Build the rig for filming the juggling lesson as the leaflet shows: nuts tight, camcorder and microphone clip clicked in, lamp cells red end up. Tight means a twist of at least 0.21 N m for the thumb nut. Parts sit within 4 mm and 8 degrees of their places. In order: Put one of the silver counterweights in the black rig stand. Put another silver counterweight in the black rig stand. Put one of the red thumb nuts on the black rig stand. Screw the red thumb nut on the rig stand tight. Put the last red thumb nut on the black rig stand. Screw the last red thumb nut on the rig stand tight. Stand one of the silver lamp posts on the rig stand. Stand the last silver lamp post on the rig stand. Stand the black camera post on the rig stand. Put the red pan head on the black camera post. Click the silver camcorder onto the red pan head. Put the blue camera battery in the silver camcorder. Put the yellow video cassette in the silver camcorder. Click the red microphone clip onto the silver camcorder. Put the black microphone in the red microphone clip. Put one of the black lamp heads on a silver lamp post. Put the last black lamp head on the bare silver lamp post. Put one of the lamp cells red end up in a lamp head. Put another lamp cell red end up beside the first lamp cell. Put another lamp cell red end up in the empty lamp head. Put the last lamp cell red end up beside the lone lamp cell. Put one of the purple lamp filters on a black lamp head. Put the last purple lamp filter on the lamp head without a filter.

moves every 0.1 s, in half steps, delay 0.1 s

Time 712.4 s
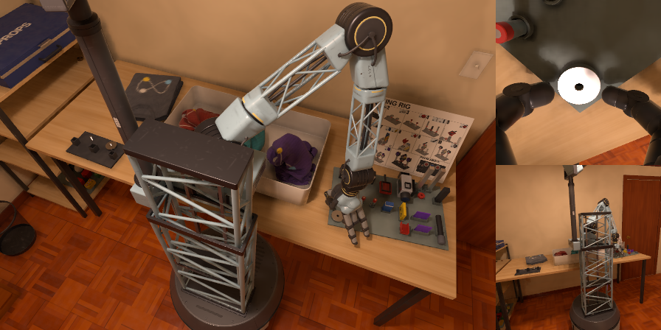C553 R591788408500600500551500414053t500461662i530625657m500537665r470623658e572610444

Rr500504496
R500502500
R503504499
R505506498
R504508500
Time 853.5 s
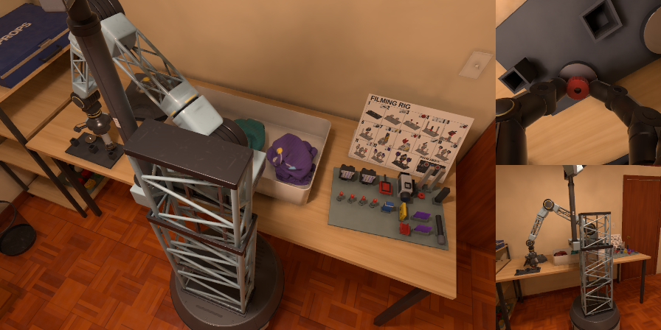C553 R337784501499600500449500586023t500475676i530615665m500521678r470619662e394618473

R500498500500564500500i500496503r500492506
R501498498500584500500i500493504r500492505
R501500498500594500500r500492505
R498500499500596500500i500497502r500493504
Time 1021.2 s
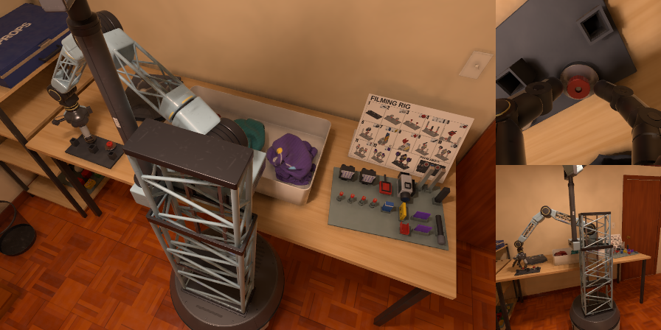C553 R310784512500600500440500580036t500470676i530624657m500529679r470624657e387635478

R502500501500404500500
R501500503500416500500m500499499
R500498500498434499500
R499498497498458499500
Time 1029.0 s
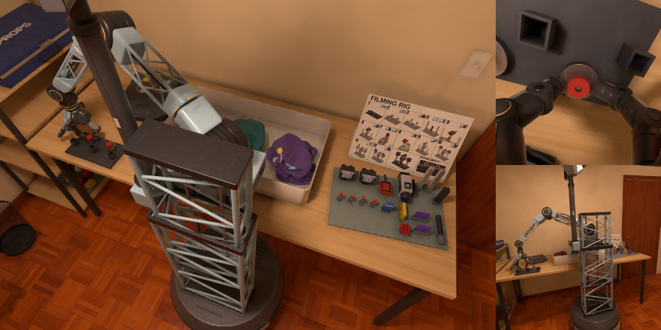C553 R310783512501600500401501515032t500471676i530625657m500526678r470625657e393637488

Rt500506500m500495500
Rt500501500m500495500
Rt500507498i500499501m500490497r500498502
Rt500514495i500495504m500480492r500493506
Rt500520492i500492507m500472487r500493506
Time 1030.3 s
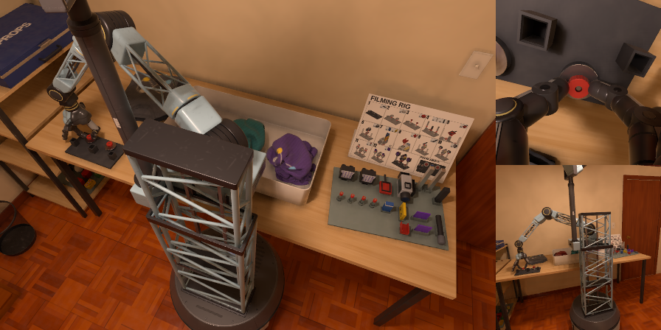C553 R310784512501600500401501515021t500477676i530604672m500521678r470604672e393637488

hold
R500500500500504500500i500496502
R500500500500510500500i500495502
R500500500500514500500
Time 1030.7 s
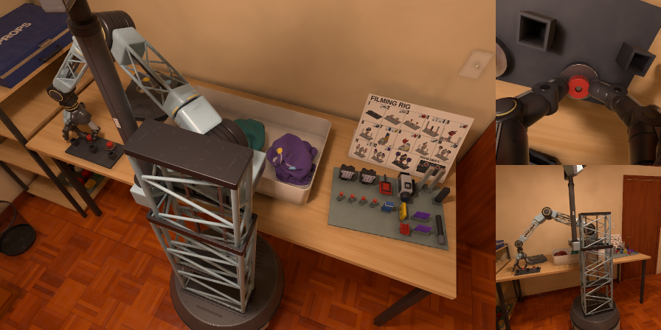C553 R310784512501600500402501517021t500477676i530599674m500521678r470598675e393637488

R502500501500516500500
R502500501500522500500
R500500500500528500500
R500500500500532500500
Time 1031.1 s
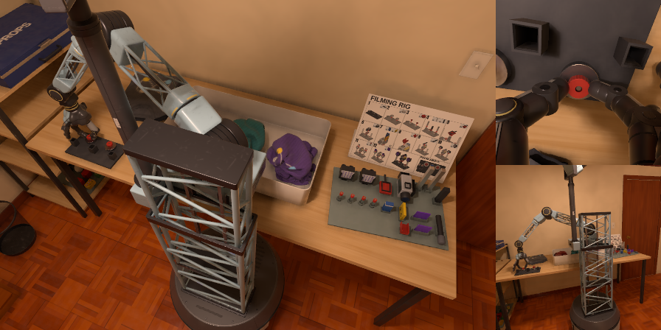C553 R310784512500600500405500531021t500477676i530595676m500521678r470598675e392637487

R500500500500534500500
R500500500500534500500
R500500500500534500500
R500500500500534500500
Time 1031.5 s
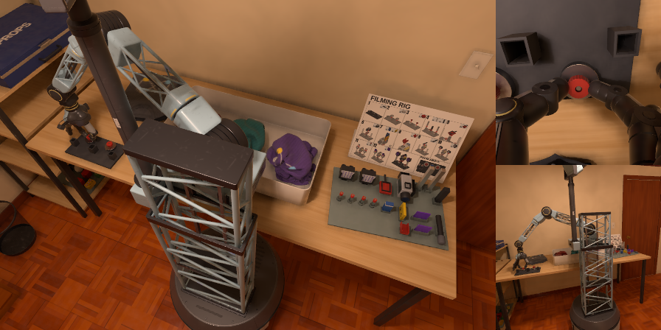C553 R310784512500600499415500553021t500477676i530595676m500521678r470598675e390636484

R500500500500534500500
R500500500500534500500
R500500500500534500500
R501500503500534500500
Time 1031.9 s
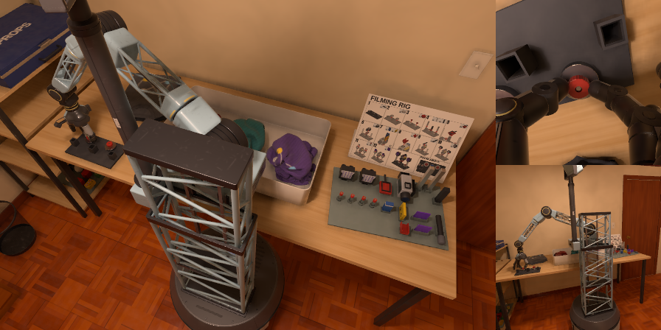C553 R310784512500600499430501572021t500477676i530595676m500521678r470598675e389635482

R499500502500534500500
R499500502500534500500
R500500500500534500500
R500500500500534500500
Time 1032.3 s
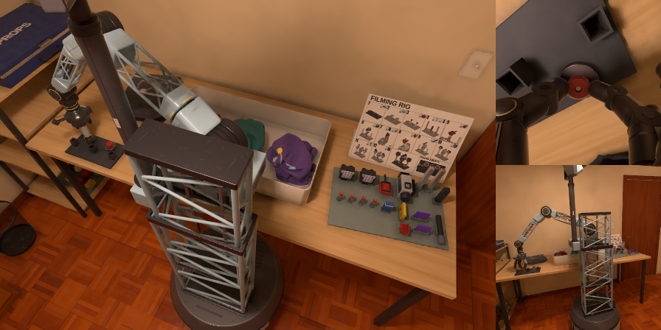C553 R310784512500600499450501587021t500477676i530595676m500521677r470598675e387635479

R500500500500532500500
R499498502500532500500
R501498503500534500500
R501500503501534498500
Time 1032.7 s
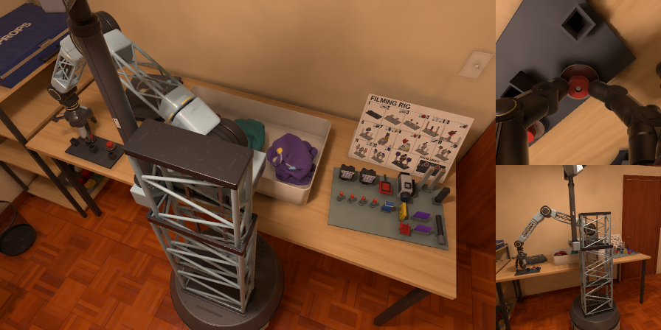C553 R310784512500600499472501596021t500477676i530595676m500521677r470598675e386634476

R501500503503534499500
R499500502502534501500
R500500500500534500500
R502500501500534500500
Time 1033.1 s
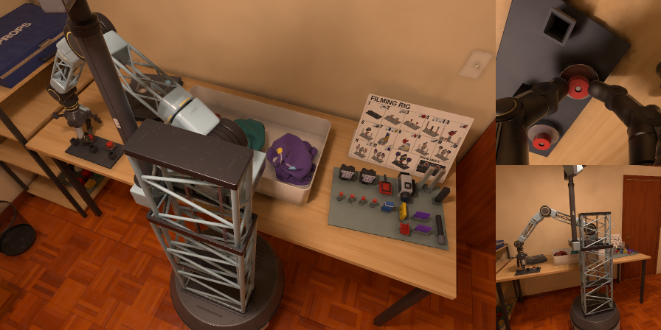C553 R310784512500600500496500600021t500477676i530595676m500521677r470598675e383634473

R502500501500534500500
R502500501500536500500
R502500501500536500500
R500500500500534500500
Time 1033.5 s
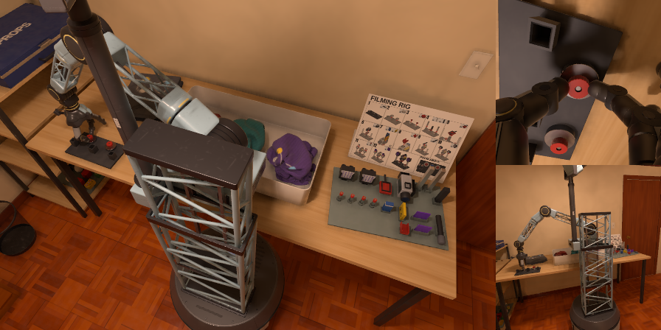C553 R310784512500600500521500598021t500477676i530595676m500521677r470598675e382634471

R500500500500534500500
R500500500500534500500
R500498500500536500500
R502498501500530500500
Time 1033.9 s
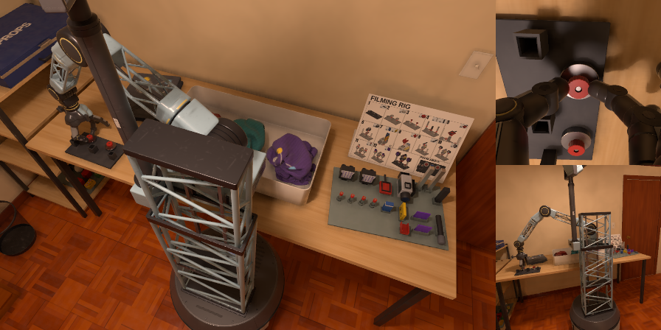C553 R310784512500600500543500590021t500477676i530595676m500521677r470598675e380634468

R501500498500522500500
R500500500500514500500
R500500500500512500500
R500500500500496500500
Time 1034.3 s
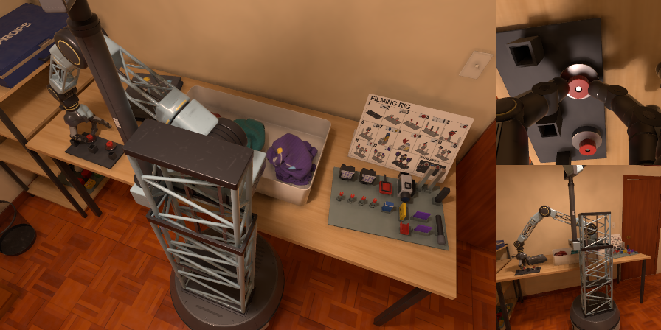C553 R310784512500600500555500584021t500477676i530595676m500521677r470598675e379634466

hold
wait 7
R500500500500502500500
hold
hold
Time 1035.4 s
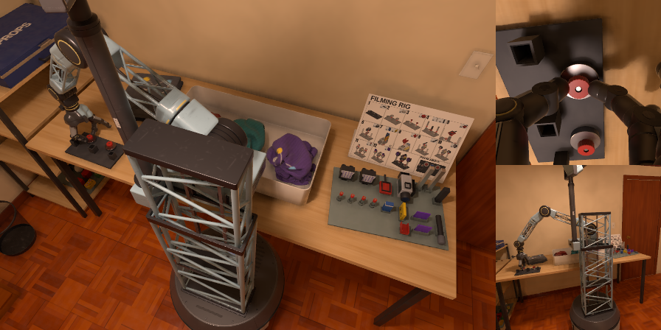C553 R310784512500600500553500585021t500477676i530595676m500521677r470598675e379634466

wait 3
R500498500500506500500
R500498500500512500500
R500498500500514500500
R500498500500514500500
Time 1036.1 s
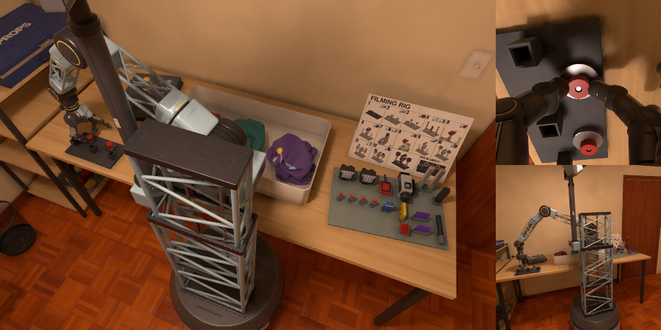C553 R310784512500600500557500582021t500477676i530595676m500521678r470598675e379634466

R500500500500514500500
R500500500500512500500
R500500500500510500500
R500500500500498500500
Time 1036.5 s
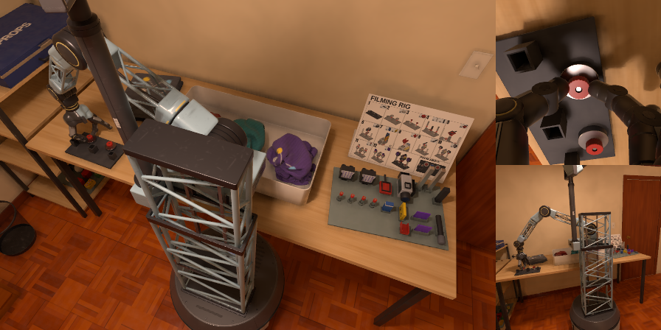C553 R310784512500600500563500578021t500477676i530595676m500521678r470598675e378634465

hold
hold
hold
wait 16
R503500499500506500500
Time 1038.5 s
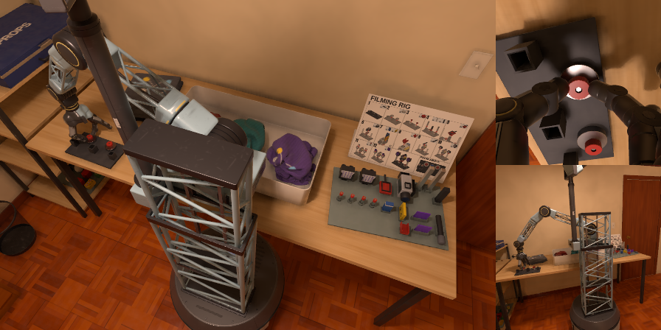C553 R310784512500600500561500579021t500477676i530595676m500521678r470598675e378634465

R502500501500510500500
R502500501500512500500
R502500501500510500500
R502500501500510500500
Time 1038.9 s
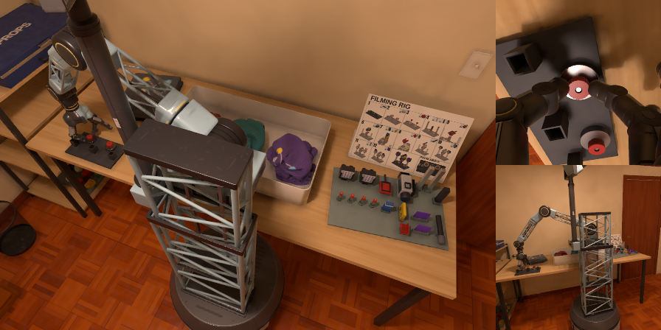C553 R310784513500600500565500576021t500477676i530595676m500521678r470598675e378634464

R503500499500512500500
R504500500500512500500
R504500497500510500500
R504500497498510499500
